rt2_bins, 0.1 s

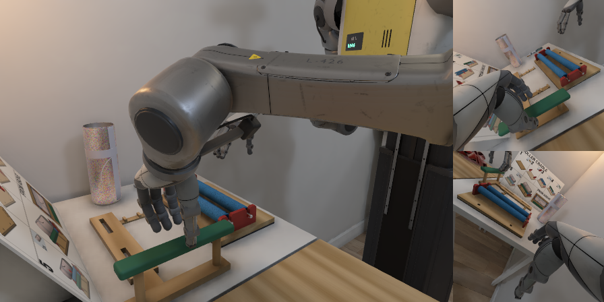R 369 -239 81, 9 3 -100, 94 34 10, 104, tips 9 -10 133, 25 112 135, 7 113 135, -11 113 131. L 597 213 110, -16 -7 -98, -37 93 0, 47, tips 13 -19 134, 25 -83 136, 6 -83 136, -11 -83 131. Base. Camera 635 615 351, -25 -93 -28, -97 26 1

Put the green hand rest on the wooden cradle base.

0 128 128 128 128 128 128 0 128 128 128 128 128 128 128 128 128 128 128 128 128 128 128 128 128 128 138 128 128 128 128 128 128 128 128 128 128 128 128 128 128 128
